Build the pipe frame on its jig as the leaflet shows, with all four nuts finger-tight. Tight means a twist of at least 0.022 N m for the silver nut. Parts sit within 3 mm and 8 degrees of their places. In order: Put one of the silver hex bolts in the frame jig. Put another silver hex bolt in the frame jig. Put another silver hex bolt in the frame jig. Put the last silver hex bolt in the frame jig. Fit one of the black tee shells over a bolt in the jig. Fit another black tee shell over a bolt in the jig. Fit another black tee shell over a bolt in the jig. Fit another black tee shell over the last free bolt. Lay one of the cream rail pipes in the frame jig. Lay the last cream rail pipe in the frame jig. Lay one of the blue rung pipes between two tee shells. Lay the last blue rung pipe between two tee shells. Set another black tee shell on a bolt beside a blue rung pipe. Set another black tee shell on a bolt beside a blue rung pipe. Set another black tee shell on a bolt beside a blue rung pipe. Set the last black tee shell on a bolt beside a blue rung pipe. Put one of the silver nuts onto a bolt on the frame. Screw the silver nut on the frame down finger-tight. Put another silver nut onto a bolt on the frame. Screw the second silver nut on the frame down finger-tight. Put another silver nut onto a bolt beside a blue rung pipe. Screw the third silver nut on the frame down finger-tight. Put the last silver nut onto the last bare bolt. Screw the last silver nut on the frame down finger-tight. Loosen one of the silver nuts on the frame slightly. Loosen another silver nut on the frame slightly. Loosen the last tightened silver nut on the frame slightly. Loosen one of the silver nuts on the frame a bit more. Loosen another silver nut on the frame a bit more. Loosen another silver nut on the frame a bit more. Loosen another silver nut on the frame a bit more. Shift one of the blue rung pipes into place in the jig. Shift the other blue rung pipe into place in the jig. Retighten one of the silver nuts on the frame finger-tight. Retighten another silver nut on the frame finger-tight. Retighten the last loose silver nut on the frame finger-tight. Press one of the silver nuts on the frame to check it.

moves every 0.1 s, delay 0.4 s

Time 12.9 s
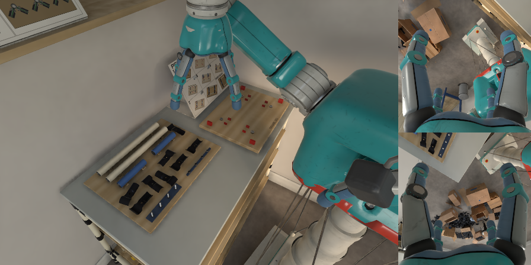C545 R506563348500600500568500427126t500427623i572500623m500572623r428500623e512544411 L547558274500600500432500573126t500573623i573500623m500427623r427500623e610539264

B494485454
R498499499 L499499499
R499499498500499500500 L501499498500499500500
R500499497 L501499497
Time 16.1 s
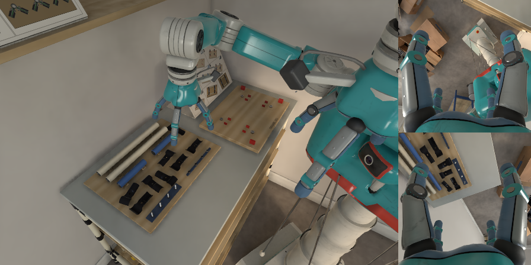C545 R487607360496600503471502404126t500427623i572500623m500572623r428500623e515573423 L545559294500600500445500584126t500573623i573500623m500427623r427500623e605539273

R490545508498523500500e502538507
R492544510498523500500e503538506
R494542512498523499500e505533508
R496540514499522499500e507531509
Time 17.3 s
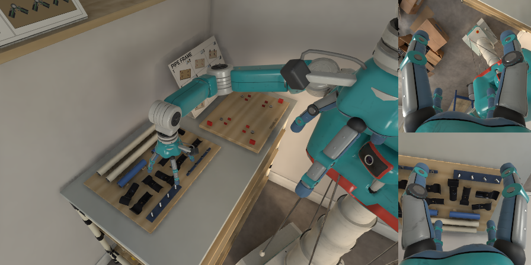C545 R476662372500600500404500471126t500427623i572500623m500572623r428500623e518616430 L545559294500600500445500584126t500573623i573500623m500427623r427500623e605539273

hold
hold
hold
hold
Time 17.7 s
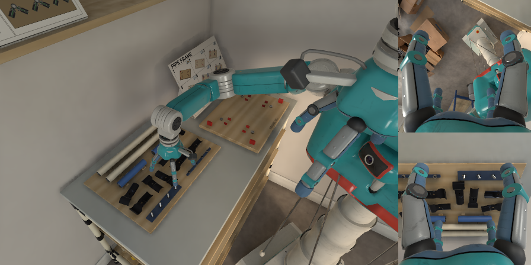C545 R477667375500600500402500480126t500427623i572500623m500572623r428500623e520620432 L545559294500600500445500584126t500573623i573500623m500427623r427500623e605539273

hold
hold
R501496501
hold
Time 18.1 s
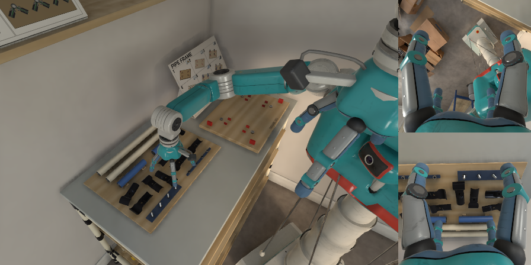C545 R477667374500600500402500481126t500427623i572500623m500572623r428500623e520620432 L545559294500600500445500584126t500573623i573500623m500427623r427500623e605539273

R501497501
hold
hold
R501509501t500507500i494500500m500494500r506500500
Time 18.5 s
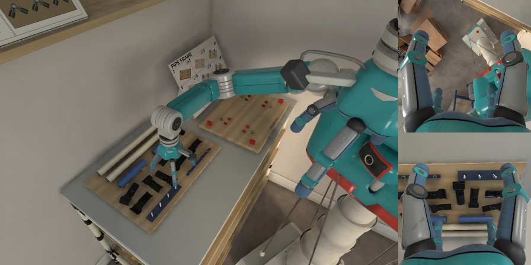C545 R477667375500600500402500481126t500427623i572500623m500572623r428500623e520619432 L545559294500600500445500584126t500573623i573500623m500427623r427500623e605539273

R501522501500499500500t500512500i488500500m500488500r512500500
R501534501t500511500i489500500m500489500r511500500
R500539500500499500500t500509499i490500499m500490499r510500499
R500533501t500506500i490500500m500490500r510500500
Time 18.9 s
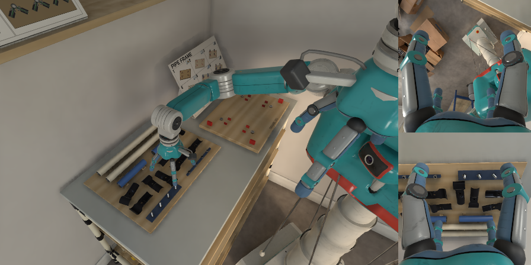C545 R477669375500600500402500481126t500429623i571500623m500571623r429500623e521620432 L545559294500600500445500584126t500573623i573500623m500427623r427500623e605539273

R501522500500499501500t500505500i489500500m500489500r511500500
R501510500t500505500i488500500m500488500r512500500
Rt500506500i489500500m500489500r511500500
Rt500507500i489500500m500489500r511500500
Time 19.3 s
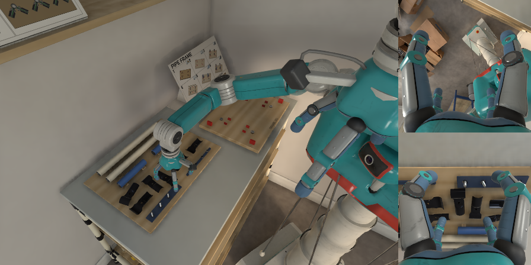C545 R476684375501600500402501479101t500443623i557500623m500557623r443500623e523627430 L545559294500600500445500584126t500573623i573500623m500427623r427500623e605539273

Rt500508500i488500500m500488500r512500500
R501498501t500509500i488500500m500488500r512500500
Rt500509500i488500500m500488500r512500500
Rt500511500i487500500m500487500r513500500
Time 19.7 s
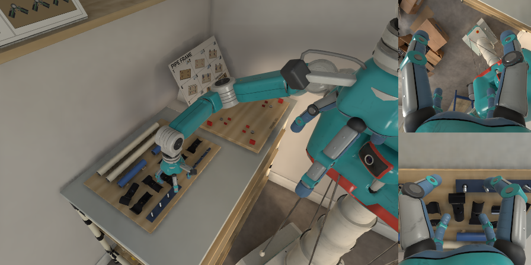C545 R476687375500600500402500478081t500449623i544500623m500544623r456500623e523628430 L545559294500600500445500584126t500573623i573500623m500427623r427500623e605539273

Rt500512500i487500500m500487500r513500500
Rt500512500i488500500m500488500r512500500
Rt500513500i494500500m500494500r506500500
Rt500513499i495500499m500495499r505500499
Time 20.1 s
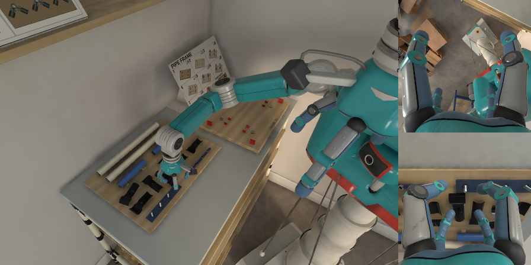C545 R477687375500600500402500478056t500461623i530500624m500530624r470500624e523628430 L545559294500600500445500584126t500573623i573500623m500427623r427500623e605539273

Rt500503499i494500498m500494498r506500498
Rt500509495i482500491m500482491r518500491
Rt500503500i499500500m500499500r501500500
R501507499t500510496i489500494m500489494r511500494
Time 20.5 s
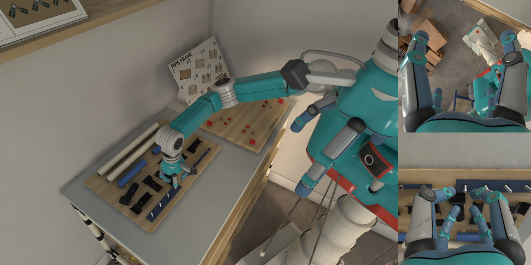C545 R477687375500600500402500478030t500476623i520500624m500520624r480500624e523628430 L545559294500600500445500584126t500573623i573500623m500427623r427500623e605539273

R501520498500501500500t500517492i481500487m500481487r519500487
R502524499t500499502i507500503m500507503r493500503
R501519500
R501511501
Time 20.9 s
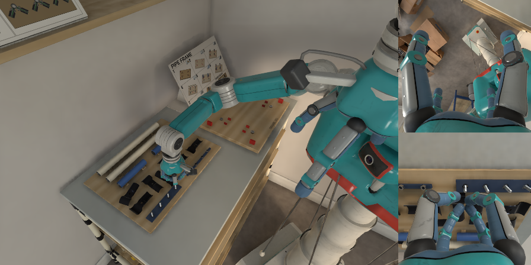C545 R477689375500600500402500478014t500483621i511500620m500511620r489500620e523629430 L545559294500600500445500584126t500573623i573500623m500427623r427500623e605539273

hold
R501499500
hold
Rt500502500i499500500m500499500r501500500
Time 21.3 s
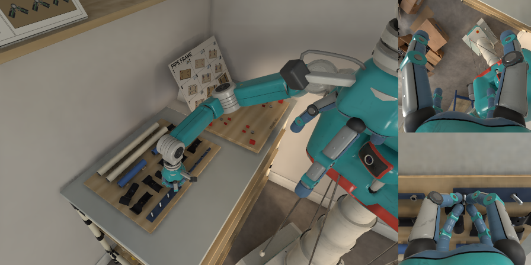C545 R477698375500600500402500479019t500483623i515500622m500516622r485500622e525633428 L545559294500600500445500584126t500573623i573500623m500427623r427500623e605539273

Rt500505500i496500500m500496500r504500500
hold
Rt500505500i495500500m500495500r505500500
Rt500505500i495500500m500495500r505500500
Rt500505500i495500500m500495500r505500500
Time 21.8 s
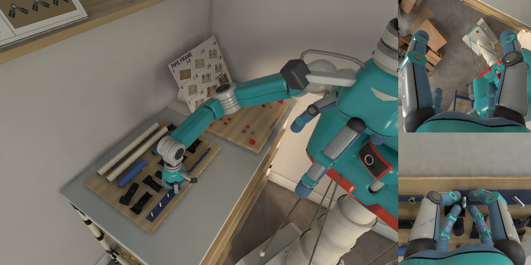C545 R477698374500600500402500479021t500483623i517500623m500517623r483500623e525633428 L545559294500600500445500584126t500573623i573500623m500427623r427500623e605539273

Rt500505500i495500500m500495500r505500500
Rt500505500i495500500m500495500r505500500
Rt500505500i495500500m500495500r505500500
Rt500500499i494500499m500499499r501500499
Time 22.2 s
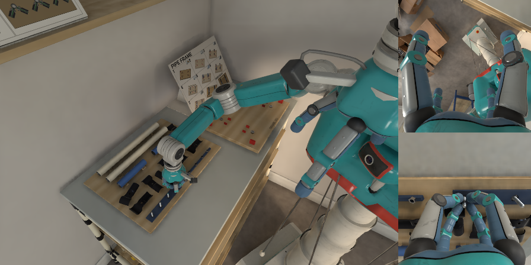C545 R477698374500600500402500479009t500490623i512500623m500512623r488500623e525633428 L545559294500600500445500584126t500573623i573500623m500427623r427500623e605539273

Rt500504498i495500497m500494497r505500497
Rt500507495i491500494m500489493r510500493
Rt500506497i495500496m500492496r508500496
R501494501
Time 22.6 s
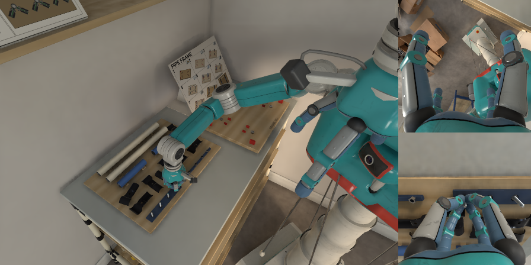C545 R477698374500600500402500479002t500493624i508500624m500509625r491500624e525633428 L545559294500600500445500584126t500573623i573500623m500427623r427500623e605539273

R501486500t500504498r506500497
R501474501
R501463502
R504466507
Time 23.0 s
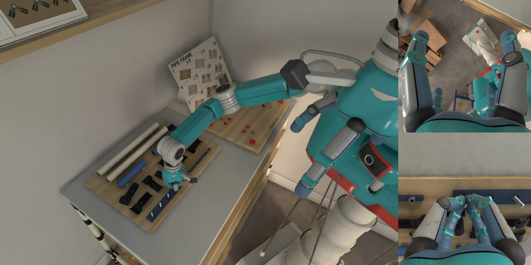C545 R477698374500600500402500479001t500494623i507500623m500508623r492500623e525633428 L545559294500600500445500584126t500573623i573500623m500427623r427500623e605539273

R509478514
R508489513
R504495507
hold
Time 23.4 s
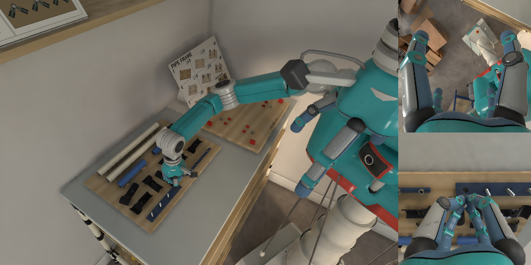C545 R477686375500600500402500479001t500493623i507500623m500508624r492500623e524627432 L545559294500600500445500584126t500573623i573500623m500427623r427500623e605539273

hold
hold
hold
R508497512
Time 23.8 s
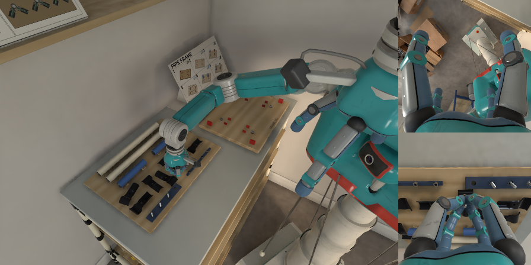C545 R480682380500600500402500479001t500493623i507500623m500508624r492500623e525626436 L545559294500600500445500584126t500573623i573500623m500427623r427500623e605539273

R516496526
R524495542
R531494553e528473550
R534494558
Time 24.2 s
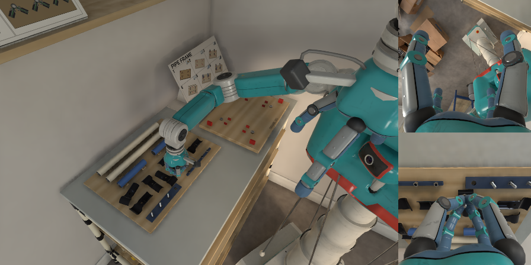C545 R480682380500600500402500479001t500493623i507500623m500508624r492500623e526625438 L545559294500600500445500584126t500573623i573500623m500427623r427500623e605539273

R534493557
R529493548t500505497m499492495r507500496e528450532
R524495539m499492495e520450520
R521495536m499492495e515448510
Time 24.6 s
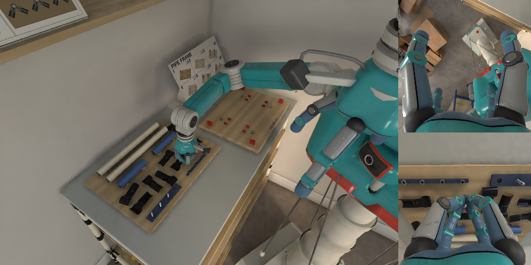C545 R491681400500600500402500479001t500493623i507500623m500508624r492500623e537614459 L545559294500600500445500584126t500573623i573500623m500427623r427500623e605539273

R517496529i494500497m499492496
R513497520
R510497516e502473495
R510498513500499499500t500506497m499491496r508500496e506485500
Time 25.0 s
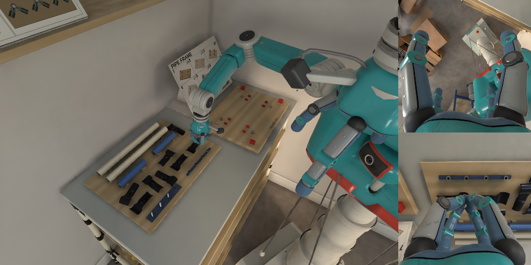C545 R502679420500600500402500479001t500494623i507500623m500508623r492500623e547591469 L545558294500600500445500584126t500573623i573500623m500427623r427500623e605538273

R511498513m499491495e513499508
R510497515m499491495e521509515
R510497516i493500497m499490495e522513515
R510497515m499491495r509500496e522512514
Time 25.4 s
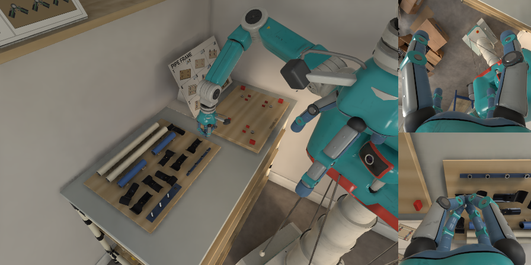C545 R507678429500600500402500479001t500494623i507500623m500508623r492500623e549579469 L545559294500600500445500584126t500573623i573500623m500427623r427500623e605539273

R518498523m499491495e536518519
R530498537m499490495e559529525
R539497547m499490495e576536523
R545498549i493500496m499490495r509500495e581540512
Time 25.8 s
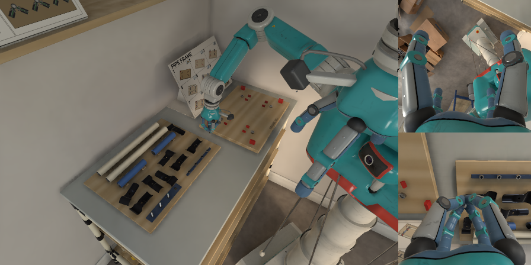C545 R512678435500600500402500478001t500494623i507500623m500508623r492500623e559584475 L545559295500600500445500584126t500573623i573500623m500427623r427500623e605539273

R548499547m499490495e582539501
R549500545m499490495e578537490
R551501544m499490495e572534481
R554502542m499490495e566533473
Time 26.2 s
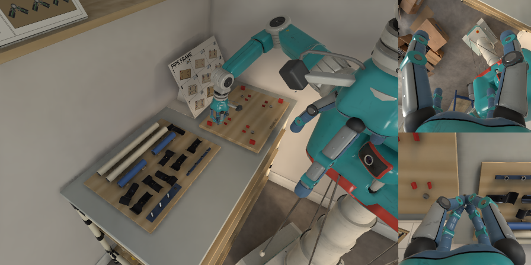C545 R525677453500600500402500478001t500494623i507500623m500508623r492500623e589599484 L545558295500600500445500584126t500573623i573500623m500427623r427500623e605539273

R556502539m499490495e558534466
R558504537m499490494e550532462
R558505535m499490494e540531460
R558504535501500500500m498490494e530529461
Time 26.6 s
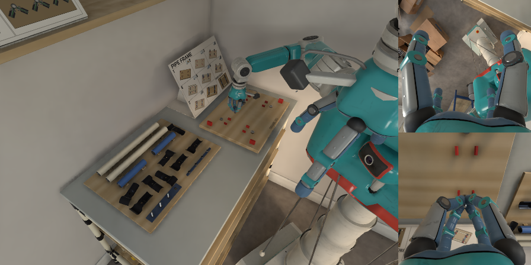C545 R547678473500600500402500478001t500494623i507500623m500508624r492500623e622615477 L545559294501600500445500584126t500573623i573500623m500427623r427500623e605539273

R556505535m498490495e520527465
R555506533m498490495e514517474
R545510526m498490495e507513482
R527516516m498490495e500513488
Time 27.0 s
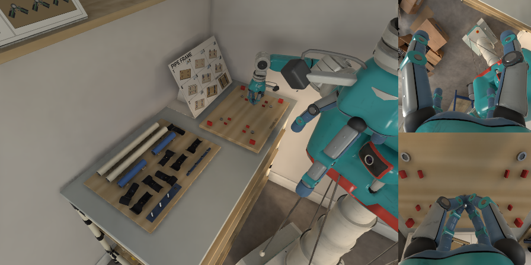C545 R572680490500600500402500479001t500494623i507500623m500508623r492500623e640628460 L545558295500600500445500584126t500573623i573500623m500427623r427500623e605539273

R511516507m498490495e497510494
R503507503m498490494
Rm498490494
R500498500m498490494
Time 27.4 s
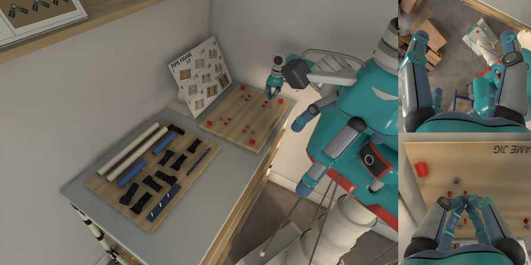C545 R593684503500600500402500479001t500494623i507500623m500508623r492500623e644635451 L545558295500600500445500584126t500573623i573500623m500427623r427500623e605539273

Rm498490495
Ri494500497m498490495
Rm498490495
R499499500m498489495
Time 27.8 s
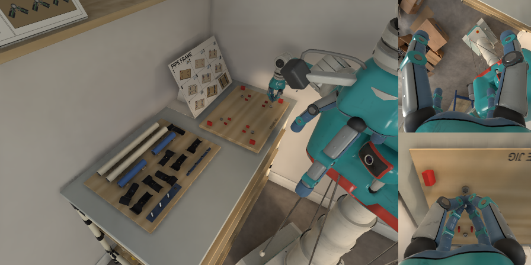C545 R595688504500600500402500479001t500494623i507500623m500508623r492500623e644637451 L545559294500600500445500584126t500573623i573500623m500427623r427500623e605539273

Rm498489495
R499499500m498489495
Rm498489494
Rm498489494
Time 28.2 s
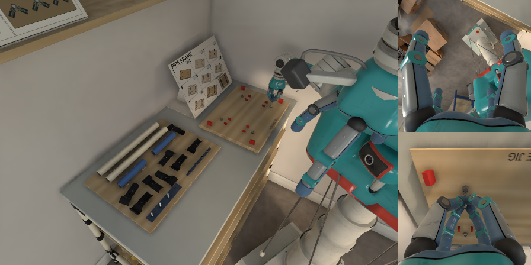C545 R595688504500600501402500479001t500494623i507500623m500509623r492500623e644637451 L545559294500600500445500584126t500573623i573500623m500427623r427500623e605539273

R500499500m498489494
R500506499m498489494
R499515499m498489494
R499515499499499500500m498489494
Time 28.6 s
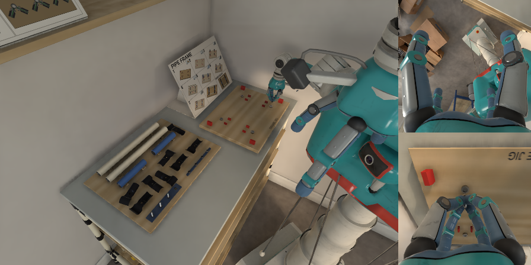C545 R595688504500600501402500479001t500494623i507500623m500508624r492500623e644637451 L545559295500600500445500584126t500573623i573500623m500427623r427500623e605539273

R499510499m498489494
R500504500500500500500m498489494
R501501500m498489494
Rm498489494
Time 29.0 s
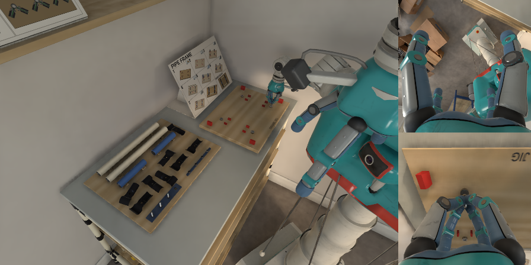C545 R594693504500600500402500478001t500494623i507500623m500508624r492500623e643638450 L545559295500600500445500584126t500573623i573500623m500427623r427500623e605539273

Rm498489494
Rt500504498i495500497m498491495r507500496
Rt500502499i498500499m499497498r503500498
Rt500499500i501500500m500501500r499500500
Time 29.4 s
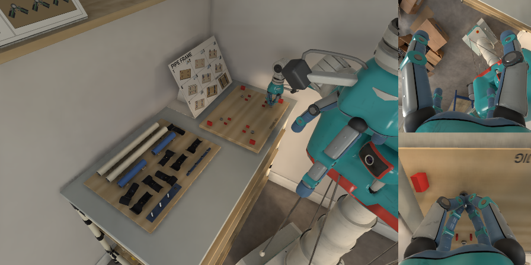C545 R594694504500600500403500478001t500494623i507500623m500508624r492500623e642639450 L545559294500600500445500584126t500573623i573500623m500427623r427500623e605539273

Rt500498500i502500500m500502500r498500500
R500500500t500497500i503500500m500503500r497500500
Rt500496500i504500500m500504500r496500500
Rm500503500r497500500
hold
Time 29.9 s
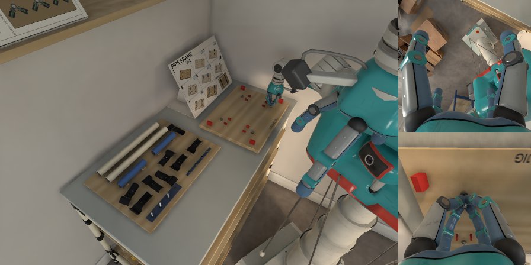C545 R594694504500600500402500478003t500493623i508500623m500509624r491500623e642639450 L545559294500600500445500584126t500573623i573500623m500427623r427500623e605539273

Rt500499500
hold
Rm500499500
hold
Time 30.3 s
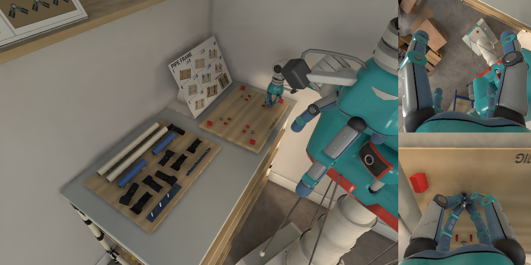C545 R594694504500600500402500478010t500489623i511500623m500513624r488500623e642639450 L545558294500600500445500584126t500573623i573500623m500427623r427500623e605539273

hold
R498498501
R496498502
R498499499
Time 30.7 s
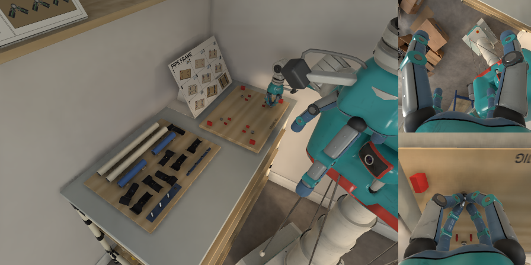C545 R594694504500600500402500478011t500488623i512500623m500513624r487500623e642639450 L545558295500600500445500584126t500573623i573500623m500427623r427500623e605539273

R501499496
R503498496
R505498498
R505499501
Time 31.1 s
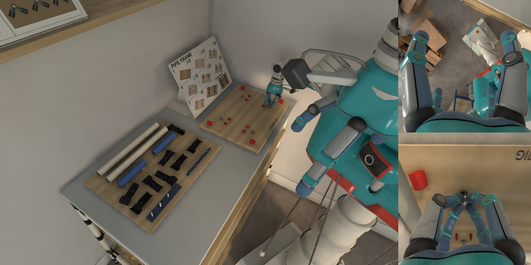C545 R593694504500600500402500478011t500488623i512500623m500512624r487500623e642639450 L545559295500600500445500584126t500573623i573500623m500427623r427500623e605539273

R504499503
R502498505
R500498505
R497498504
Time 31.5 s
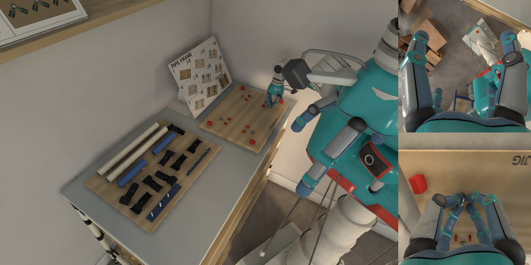C545 R595694503500600500402500478011t500488623i512500623m500512624r487500623e643639449 L545559295500600500445500584126t500573623i573500623m500427623r427500623e605539273

R495498502
R495499499
R497499497
R501498497
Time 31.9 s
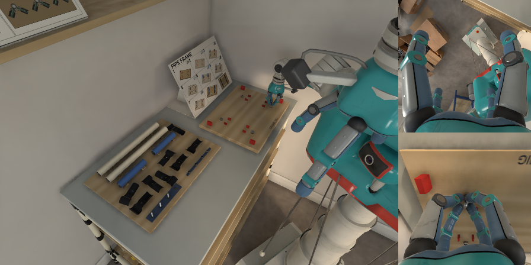C545 R595694505500600500402500478011t500488623i512500623m500512624r487500623e642638450 L545558295500600500445500584126t500573623i573500623m500427623r427500623e605539273

R504498498
hold
hold
hold
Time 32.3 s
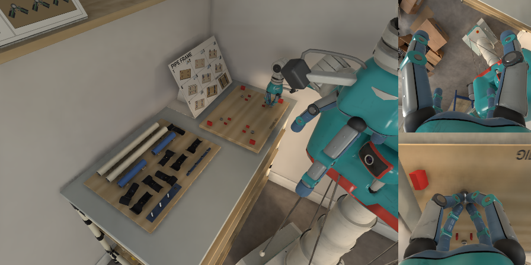C545 R594694504500600500402500478011t500488623i512500623m500512624r487500623e642639450 L545559295500600500445500584126t500573623i573500623m500427623r427500623e605539273

Rt500494500i506500500m500506500r495500500
hold
hold
hold
hold
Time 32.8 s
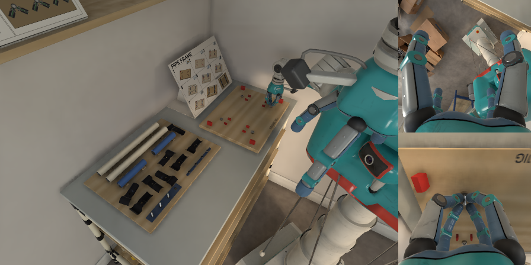C545 R594694504500600500402500478012t500487623i513500623m500513624r487500623e642639450 L545559295500600500445500584126t500573623i573500623m500427623r427500623e605539273

hold
R500492500
R500480500
R493472495
R481469488e498497506
